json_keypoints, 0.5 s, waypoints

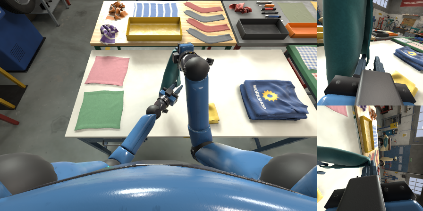R 606 -89 1221, 89 12 -44, 43 6 90, 3. L 577 -110 995, 79 -61 -10, -61 -79 0, 26. Base. Head 0 62. Camera 95 0 1662, 47 0 -88, 0 -100 0
{"right": {"points": [499.2, -104.3, 1273.5, 601.1, -90.1, 1210.7, 611.1, -88.6, 1231.4]}, "left": {"points": [482.1, -37.9, 1007.4, 562.8, -128.7, 994.9, 590.8, -92.3, 994.9]}, "base": [0.0, 0.0, 0.000], "head": [0.000, 1.078]}

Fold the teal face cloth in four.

{"right": {"points": [499.0, -104.1, 1273.7, 601.7, -90.3, 1212.4, 610.4, -89.0, 1230.4]}, "left": {"points": [484.4, -45.9, 1007.0, 565.6, -135.9, 994.4, 591.4, -102.8, 994.4]}, "base": [-0.2, 0.0, 0.000]}
